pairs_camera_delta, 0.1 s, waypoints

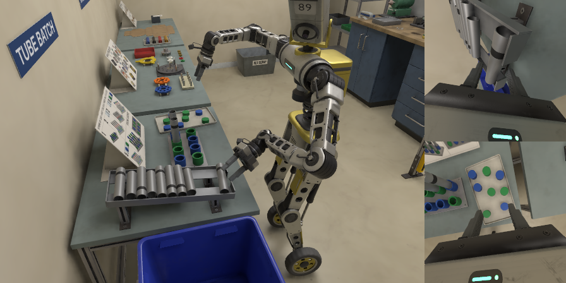R -79 -348 1604, -37 82 44, -20 -53 82, 56. L 63 124 1180, -74 65 -17, 50 70 50, 53. Base. Camera 1665, -4 -83 -55

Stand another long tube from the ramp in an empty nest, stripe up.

R: position x=+0 y=+1 z=+0 | L: position x=-21 y=+19 z=-4 rotation rx=+0.6 ry=-0.3 rz=-0.4 | base forward=+0 left=+0 turn_left=+0.0
